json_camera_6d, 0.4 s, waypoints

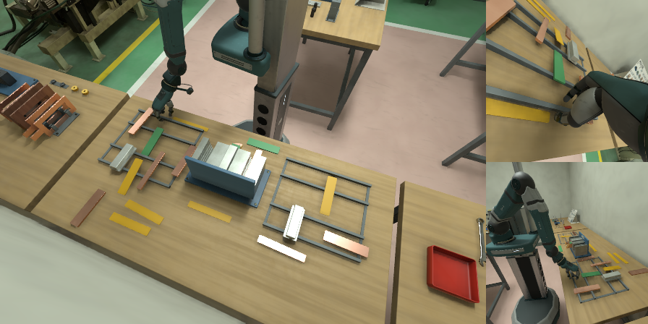R -349 -206 1062, -7 48 87, -74 57 -37, 17, tips 15 24 125, 15 69 126, 6 44 74. Base. Camera 842, -1 -50 -87
{"arm": {"position": [-0.349, -0.206, 1.062], "rotation": [0.674, 0.670, -0.313, -0.736, 0.565, -0.373], "gripper": 0.017, "thumb": [0.015, 0.024, 0.125], "index": [0.015, 0.069, 0.126], "middle": [0.006, 0.044, 0.074]}, "base": [0.000, 0.000, 0.000]}

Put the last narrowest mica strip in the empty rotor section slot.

{"arm": {"position": [-0.345, -0.197, 1.072], "rotation": [0.674, 0.669, -0.313, -0.735, 0.564, -0.376], "gripper": 0.017, "thumb": [0.015, 0.024, 0.125], "index": [0.015, 0.068, 0.125], "middle": [0.006, 0.044, 0.074]}, "base": [0.001, 0.000, 0.000]}
